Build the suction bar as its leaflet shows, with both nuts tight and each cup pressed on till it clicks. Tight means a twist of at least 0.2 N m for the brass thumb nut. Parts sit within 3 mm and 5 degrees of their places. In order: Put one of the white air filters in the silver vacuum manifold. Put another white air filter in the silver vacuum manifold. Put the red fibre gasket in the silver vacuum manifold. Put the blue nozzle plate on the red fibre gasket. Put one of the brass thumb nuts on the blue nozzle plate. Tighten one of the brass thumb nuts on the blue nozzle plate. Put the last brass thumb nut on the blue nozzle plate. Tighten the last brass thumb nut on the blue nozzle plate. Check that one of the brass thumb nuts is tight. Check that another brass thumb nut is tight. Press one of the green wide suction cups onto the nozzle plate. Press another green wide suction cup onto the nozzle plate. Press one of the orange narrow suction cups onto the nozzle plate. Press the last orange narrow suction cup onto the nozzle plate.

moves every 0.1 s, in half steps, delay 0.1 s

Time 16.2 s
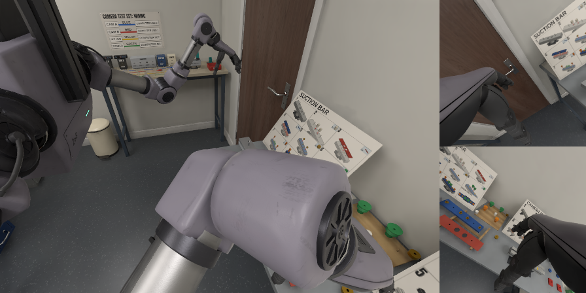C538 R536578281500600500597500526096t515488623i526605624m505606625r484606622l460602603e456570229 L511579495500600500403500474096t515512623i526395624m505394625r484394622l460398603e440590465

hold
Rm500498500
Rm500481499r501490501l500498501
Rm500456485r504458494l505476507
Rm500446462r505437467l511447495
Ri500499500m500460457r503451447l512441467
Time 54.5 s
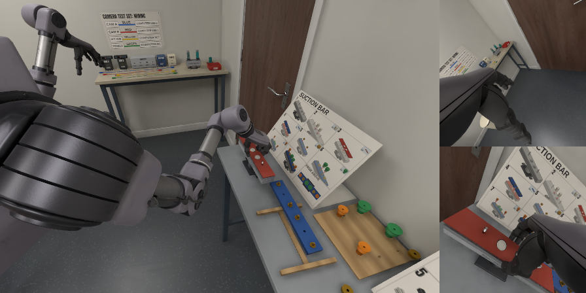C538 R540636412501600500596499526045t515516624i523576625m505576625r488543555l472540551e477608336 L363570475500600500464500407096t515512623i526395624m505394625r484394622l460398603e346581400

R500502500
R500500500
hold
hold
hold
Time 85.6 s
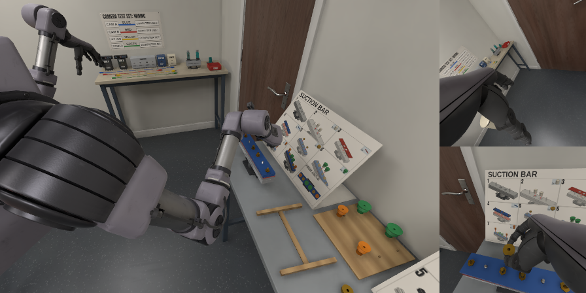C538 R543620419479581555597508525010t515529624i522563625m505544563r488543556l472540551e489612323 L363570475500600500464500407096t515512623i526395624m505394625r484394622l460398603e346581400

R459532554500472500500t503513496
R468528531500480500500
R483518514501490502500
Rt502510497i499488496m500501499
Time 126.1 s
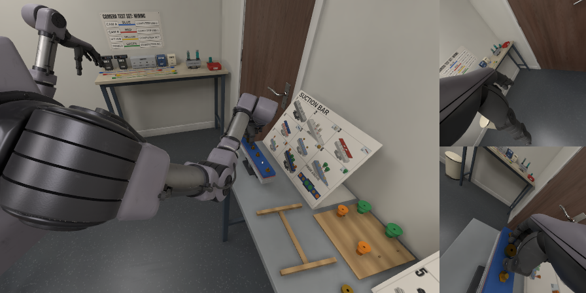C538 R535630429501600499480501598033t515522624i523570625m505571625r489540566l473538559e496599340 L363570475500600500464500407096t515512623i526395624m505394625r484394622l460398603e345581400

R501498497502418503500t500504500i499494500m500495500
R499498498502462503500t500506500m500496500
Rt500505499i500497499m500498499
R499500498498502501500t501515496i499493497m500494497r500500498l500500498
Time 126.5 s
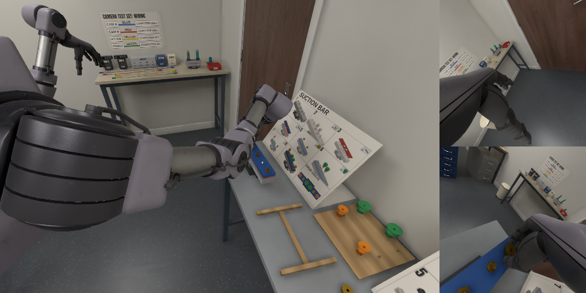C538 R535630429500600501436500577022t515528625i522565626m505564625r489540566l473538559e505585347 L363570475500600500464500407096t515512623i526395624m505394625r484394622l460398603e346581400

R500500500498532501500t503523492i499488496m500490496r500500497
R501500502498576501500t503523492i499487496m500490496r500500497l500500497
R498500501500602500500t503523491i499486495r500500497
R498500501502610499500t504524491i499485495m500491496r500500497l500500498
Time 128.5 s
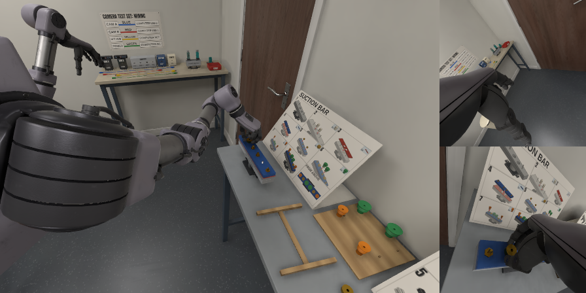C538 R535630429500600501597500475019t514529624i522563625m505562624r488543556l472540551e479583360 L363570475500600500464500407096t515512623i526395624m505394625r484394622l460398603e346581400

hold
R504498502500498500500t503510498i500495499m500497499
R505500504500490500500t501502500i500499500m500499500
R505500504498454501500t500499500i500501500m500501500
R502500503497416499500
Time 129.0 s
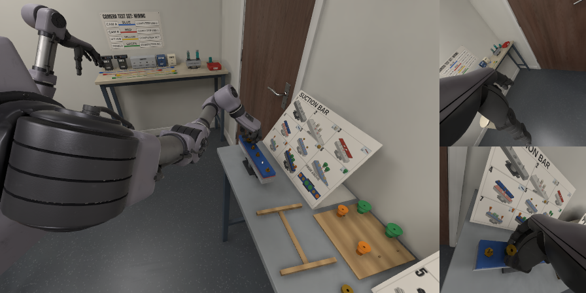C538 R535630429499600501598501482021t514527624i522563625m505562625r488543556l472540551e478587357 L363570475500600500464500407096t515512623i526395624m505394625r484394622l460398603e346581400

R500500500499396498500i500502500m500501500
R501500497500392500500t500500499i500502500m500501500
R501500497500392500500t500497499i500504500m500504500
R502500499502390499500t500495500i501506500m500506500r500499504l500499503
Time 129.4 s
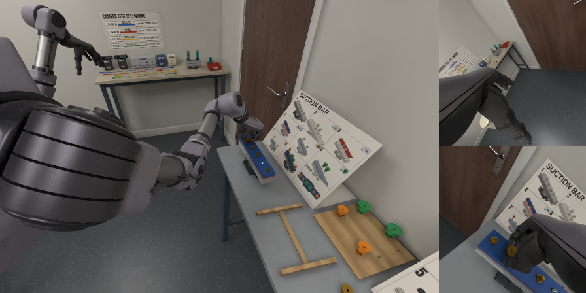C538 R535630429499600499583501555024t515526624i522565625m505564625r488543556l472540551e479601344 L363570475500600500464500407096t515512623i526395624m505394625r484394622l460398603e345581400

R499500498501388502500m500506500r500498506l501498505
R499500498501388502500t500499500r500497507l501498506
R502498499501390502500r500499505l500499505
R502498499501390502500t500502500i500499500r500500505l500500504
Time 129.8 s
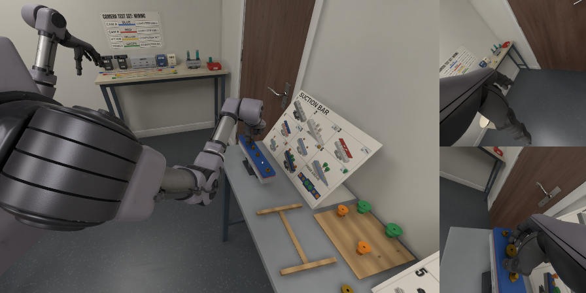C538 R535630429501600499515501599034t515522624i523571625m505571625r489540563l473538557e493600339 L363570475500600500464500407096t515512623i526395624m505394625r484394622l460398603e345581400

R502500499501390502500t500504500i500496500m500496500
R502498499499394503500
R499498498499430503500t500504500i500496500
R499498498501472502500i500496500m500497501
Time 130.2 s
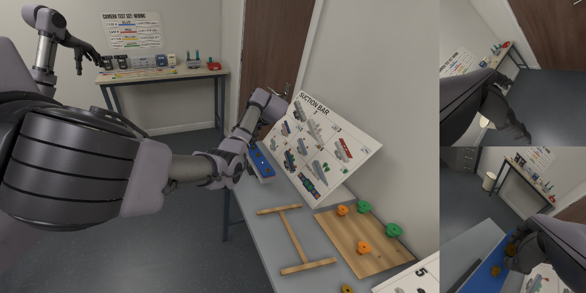C538 R535630429501600500441501581027t515526624i522567625m505567625r489540566l473538560e505586347 L363570475500600500465500407096t515512623i526395624m505394625r484394622l460398603e346581400

R498502497499494503500t500503500i500496500
R500500500499508503500t500503500i500501500m500497500
R501500502500544500500t500501500i500499500m500499500
R500502500499586498500t501510497i499493498m500495498r500500498l500500499
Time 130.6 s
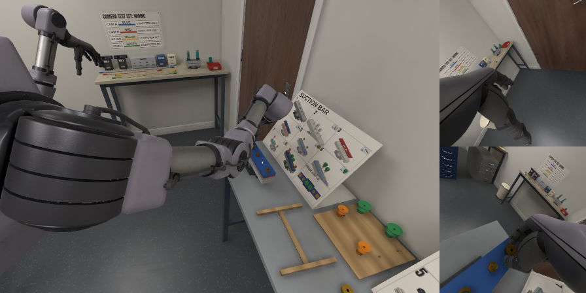C538 R535630429500600500442500581022t515528624i522566625m505564625r489540566l473538560e504589345 L363570475500600500464500407096t515512623i526395624m505394625r484394622l460398603e346581400

R497502499500606500500t502522492i499487496m500490495r500500497l500500497
R498500501500612500500t504529489i499484495m500487494r500500497
R499500503502610499500t505527490r500500497l500500498
R498500504502610499500r500500497l500500498
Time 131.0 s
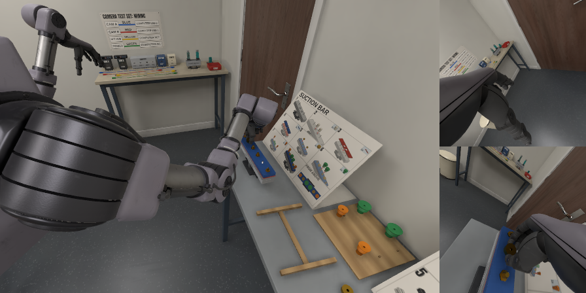C538 R535630429499600499516501599017t513531623i522564625m505561624r489540563l473538557e490602339 L363570475500600500464500407096t515512623i526395624m505394625r484394622l460398603e346581400

R499500503499612498500t505524491i499487496m500492497r500500497l500500498
R501500504499610498500t504520494i499489497m500494498r500500497l500500498
R501500504501610497500t504517494i499491497m500495498r500501497l500500498
R502500506499612498500t504515496i499493498m500497499r500501497l500501498
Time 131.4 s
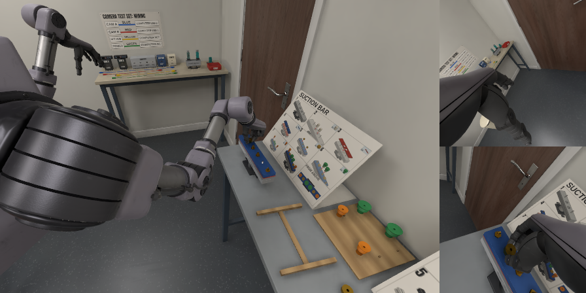C538 R535630429499600500584501555017t513529624i522563625m505560624r489540559l473538555e478599346 L363570475500600500464500407096t515512623i526395624m505394625r484394622l460398603e346581400

R502500506499608498500t504512497i500495499m500499500l500501498
R502498506498602497500t504509498i500497499r500501498
R502498503498572497500t502505499i500499500m500499500r500501500
R504498502499526498500t501501500i500501500m500499499r500499502l500499501
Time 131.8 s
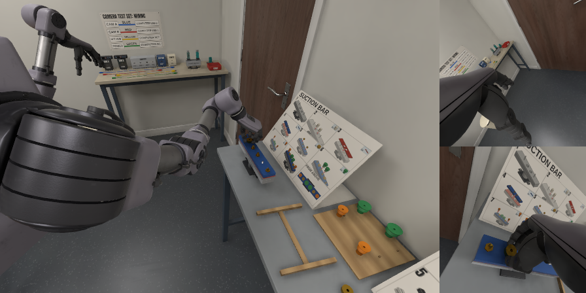C538 R535631429499600500598501481018t512529624i522562625m505561625r488542556l473539552e479584359 L363570475500600500465500407096t515512623i526395624m505394625r484394622l460398603e346581400

R502498503500472500500t501501500i500501500m500499499r500499502
R501498504500426500500t502501499i500502500m500500499
R498500501500400500500m500501499l500500501
R500500500500392500500t500500499i500503500m500501499
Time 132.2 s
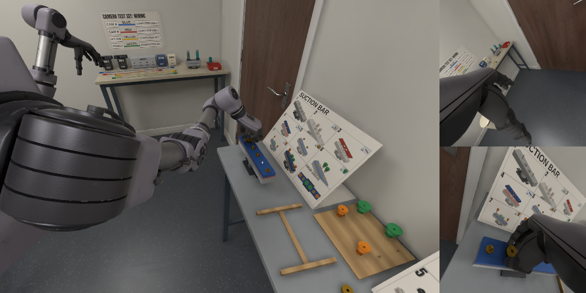C538 R535630429499600500599501511022t513526624i522564625m505562624r488541558l473538553e477595351 L363570475500600500464500407096t515512623i526395624m505394625r484394622l460398603e346581400

R500500500502390499500t500496500i501506500m500506500r500500501l500500501
R501500497502392499500t501498500i500503500m500505501r500499506l500500505
R501500497500390500500t502499501i500496501m500499502r500499507
R500500500501392502500t502514498i499493499m500495499r500500504l500500503
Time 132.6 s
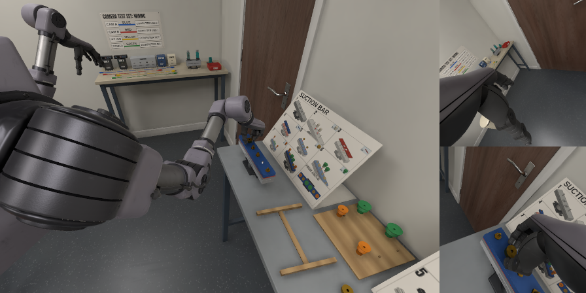C538 R535630429501600500559500581029t514523624i522568625m505567624r489540562l473538557e484603341 L363570475500600500464500407096t515512623i526395624m505394625r484394622l460398603e345581400

R500498500501416502500t503527492i499488496m500489496r500501499l500500498
R500498500501460502500t500499501i500499500m500500501r500500501l500500501
Rt500504499i500496499m500500501l500500501
Rt501517495i499488497m500494498r500500499l500500499
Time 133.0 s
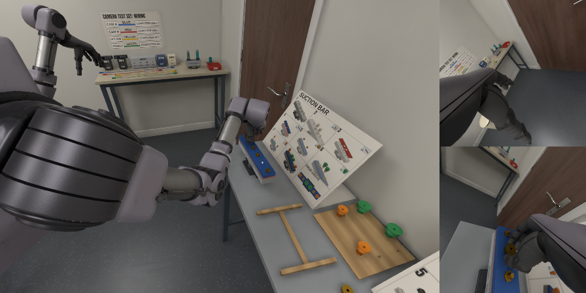C538 R535630429501600500515500599021t515527624i522564625m505563625r489540565l473538558e491601339 L363570475500600500464500407096t515512623i526395624m505394625r484394622l460398603e345581400

R501500502499532503500t503532488i499484495m500487494r500500497
R501500502498576501500t504529489i499486495m500490495
R501500502500602500500t504527490i499486495m500491496r500500497l500500498
R501500502500610500500t504523492i499488496m500492497r500500497l500500498
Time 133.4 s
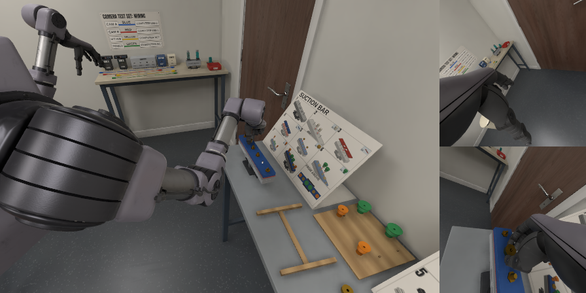C538 R535630429499600500550501587017t513529624i522562625m505560624r489540562l473538557e483602341 L363570475500600500464500407096t515512623i526395624m505394625r484394622l460398603e346581400

R502500503499612498500t505520494i499490497m500494498l500500498
R502500503499614498500t505517495i499492498m500495499r500501497l500501498
R502500503499610498500t506514496i499494498m500497499l500501498
R502500503499606498500t507512497i500496499m500498499r500501498l500501498
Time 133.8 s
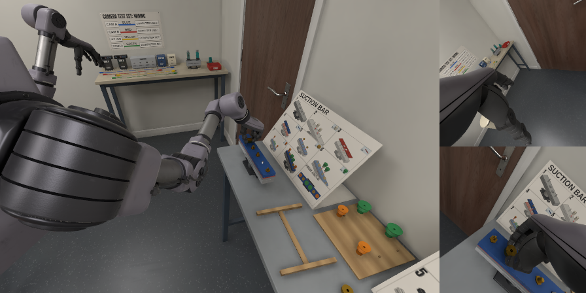C538 R535630429499600501597501523018t511528624i522561625m505561624r488541558l473538554e477593352 L363570475500600500464500407096t515512623i526395624m505394625r484394622l460398603e346581400

R501500502499584498500t508509499i500498500m500499500r500501498l500501498
R502500496497542499500t504509498m500496499
R501500494497514499500t503511498m500494498r500501499l500501499
Rt499509497i500498499m500493497
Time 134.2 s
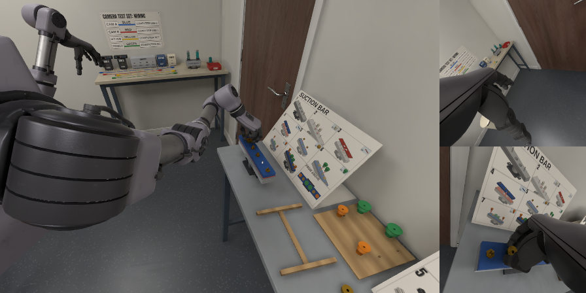C538 R536630430500600501597501475018t518529624i522560625m505564625r488542556l472540552e479582360 L363569475500600500464500407096t515512623i526395624m505394625r484394622l460398603e346581400

Rt499510498i500497499m500493498
R501500497500500500500t498509498m500495498
hold
Ri500498500
hold
Rt499506499i500499500m500496499
R499502496498496501500t500501500m500499500
R499504496497482499500t500499500i500500499m500501500
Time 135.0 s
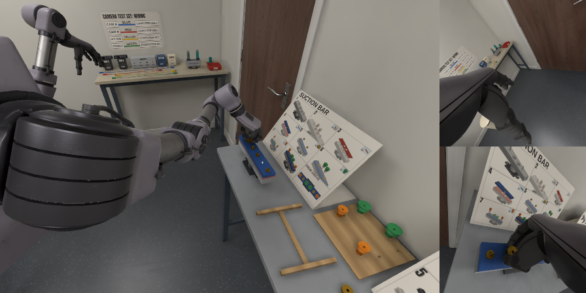C538 R536630430500600501597500474019t517528625i522560625m505564626r488543556l472540551e479582360 L363569475500600500464500407096t515512623i526395624m505394625r484394622l460398603e346581400

R499504496497446499500i500501500
R499502496498410501500t499500500i500502500m500501500
R498502494500394500500t499499500i500502500m500502500
R501500497502392499500t500497500i500504500m500504500
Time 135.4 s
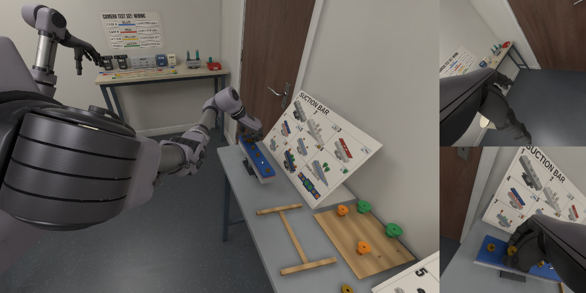C538 R535630429499600499597501522022t517526625i522562625m505565626r488543556l472540551e477596349 L363570475500600500464500407096t515512623i526395624m505394625r484394622l460398603e345581400

R499500498502392499500t499494499i501510500m500506500r500499504l500499503
R501500497500388500500t498495499i501508500r500498506l501498505
R501500497500386500500t498498500r500498507l501498506
R500500500503388501500t499501500r500499505
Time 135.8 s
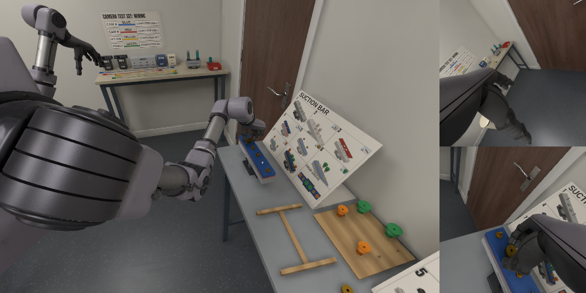C538 R535631429500600499551501586035t516521624i523571625m505570625r489541561l473538555e486602340 L363570475500600500464500407096t515512623i526395624m505394625r484394622l460398603e345581400

R497500499501388502500r500500504l500500503
R498500497501386502500r500500502l500500502
R499500498501390502500
R501498497502398503500r500500501
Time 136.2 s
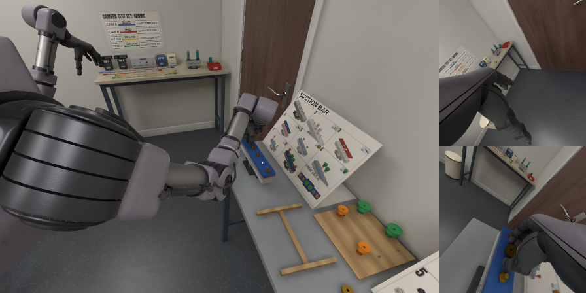C538 R535631429501600499470501596034t516522624i523571625m505571625r489540565l473538559e501593343 L363570475500600500464500407096t515512623i526395624m505394625r484394622l460398603e345581400

R499498498502440503500t499500500
R496498501501480502500m500503500
R496502498
Rt500501500i500499500m500498500
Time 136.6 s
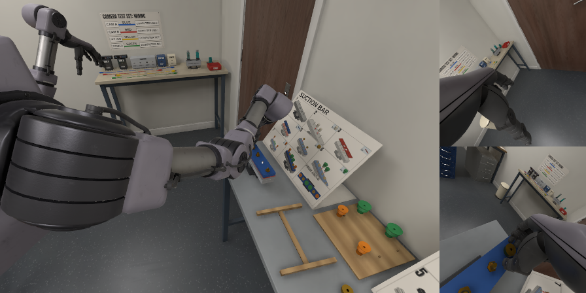C538 R535630429500600500437500578034t515522624i523571625m505571625r489540566l473538559e505585347 L363570475500600500464500407096t515512623i526395624m505394625r484394622l460398603e345581400

Rt500505500i500495500m500493500
Rt500508500i499492500m500490500
Rt500510500i499490500m500489500
Rt500510500m500495500
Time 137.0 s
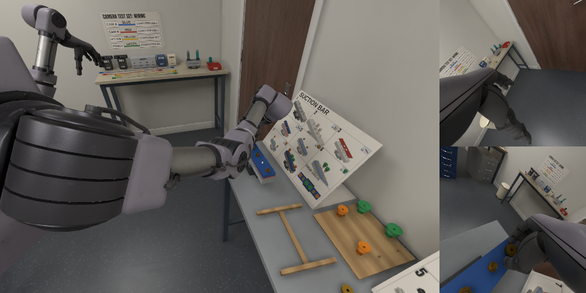C538 R535630429500600500437500578022t515528624i522566625m505564625r489540566l473538559e505585347 L363570475500600500464500407096t515512623i526395624m505394625r484394622l460398603e346581400

Rt501506498i500497499m500497498r500500499
Rt502519493i499491496m500492495r500500497l500500498
Rt504531486i499485494m500486492
R500500500500508500500t504531486i499483494m500485492r500500497l500500497
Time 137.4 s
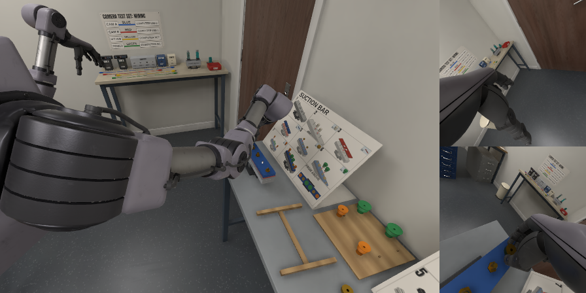C538 R535630429500600500437500578018t515530624i522565625m505562625r489540564l473538558e505585347 L363570475500600500464500407096t515512623i526395624m505394625r484394622l460398603e346581400

R500500500500538500500t504532486i498481493m500483492r500500497
R499500503500568500500l500500498
R499500503500580500500m500484493r500500497l500500498
R501500502500576500500t508532486i499483494l500500498
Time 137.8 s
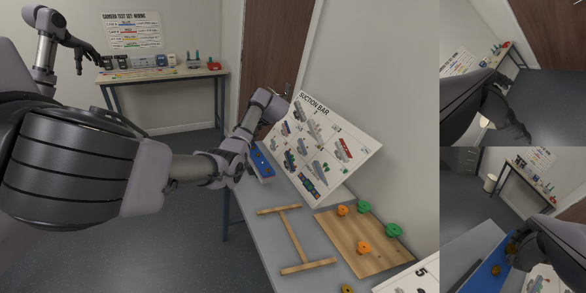C538 R535630429500600500468500595016t510531623i522563625m505562624r489540561l473538555e499596341 L363570475500600500464500407096t515512623i526395624m505394625r484394622l460398603e346581400

R501498502502544499500t511532486r500501497l500501498
R501498502502516499500
Rt513532485m500483492r500501498l500501498
hold
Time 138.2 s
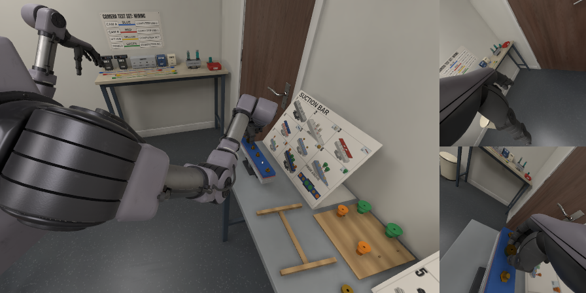C538 R535630429500600500495500600016t509531623i522562625m505562625r488541558l473538553e496599339 L363570475500600500464500407096t515512623i526395624m505394625r484394622l460398603e345581400

R501500502500506500500t514533485r500501498l500501498
R501500502500524500500
R501500502500536500500
R496500501500526500500i498482493m500488494r500501500l500501500
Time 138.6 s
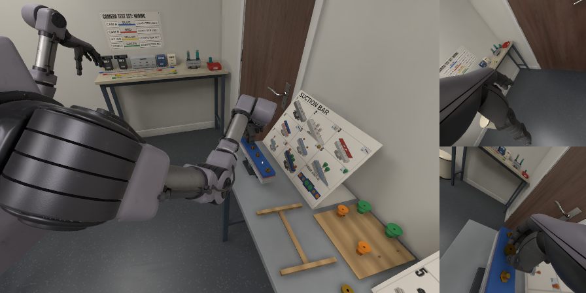C538 R536630429500600501506499600015t511531623i522563625m505558624r488542556l472540551e493601338 L363570475500600500464500407096t515512623i526395624m505394625r484394622l460398603e346581400

Rt512533485m500491496
R491500504498502501500
Ri498479492m500494497
hold
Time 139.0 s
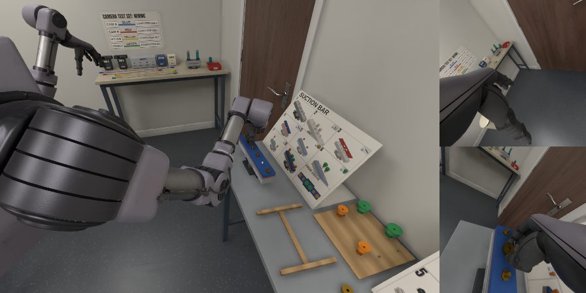C538 R536630428501600500514500599012t513532623i522564625m505555622r488543556l472540551e492601339 L363570475500600500464500407096t515512623i526395624m505394625r484394622l460398603e346581400

R497500502500500500500
hold
Rm500497499
hold
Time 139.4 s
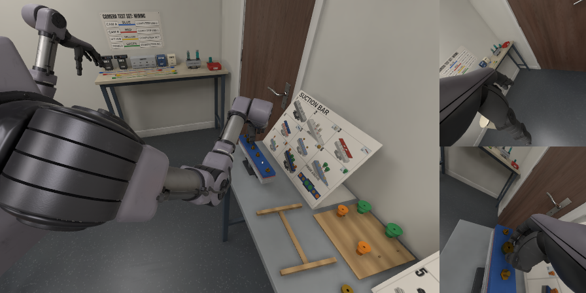C538 R537630428501600500514500599010t515533623i522564625m505552622r488543556l472540551e493601338 L363570475500600500464500407096t515512623i526395624m505394625r484394622l460398603e346581400

Rt507525490i498483494m500500501
R489500505501498502500t503510497i499493498m500499500
R486500507499496503500t500499500i500501500m500500499
R484500506499500503500m500501499
R486500504501506502500t501501501i500499500m500505504r501497510l501497508
Rt502514497i499493498m500501501r500497509
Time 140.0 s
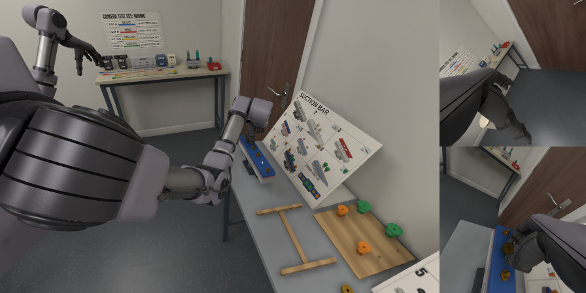C538 R537630429501600500515500599015t514530624i522566626m505553622r488543556l472540551e492601339 L363570475500600500464500407096t515512623i526395624m505394625r484394622l460398603e346581400

Rt504526491i499487496m500494498r500499505l500499504
Rt507537484i499483494m500485492r500500497l500500498
R491502504499502503500r500500497
R489502505499526503500t509533485i499483494m500486492r500500497l500500498
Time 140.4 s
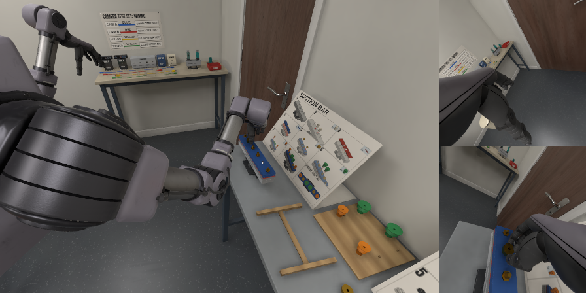C538 R536630429501600500516500599011t511533624i522564625m505555624r489541563l473538557e492601339 L363570475500600500464500407096t515512623i526395624m505394625r484394622l460398603e346581400

R489502505499552503500t511531486r500501497l500500498
R487500506501566502500t512530486i499483494m500492495l500500498
R488500508500566500500t513528487m500499500r500501497l500501498
R489500509500542500500t514525489i499484494l500501498
